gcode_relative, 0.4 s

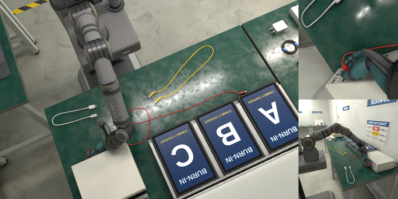R 553 -207 830, 14 -98 -12, -17 9 -98, 22, tips 14 22 104, 20 57 105, 5 57 105. Base. Camera 870 15 2081, -33 8 -94, 40 91 -7

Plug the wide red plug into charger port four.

G91 G1 X-10.3 Y22.5 Z8.8 A0.0 B0.0 C0.0 S22.1
M100 (thumb) -1.3 0.7 0.0
M100 (base) -0.3 0.0 0.0
